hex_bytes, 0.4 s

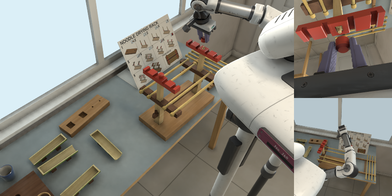R 267 710 1070, 25 94 24, -70 0 71, 25. Base. Camera 1100, 0 72 69, 100 0 0

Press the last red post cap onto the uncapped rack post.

8397DC8DF7EE7FF7FAFFF800800800
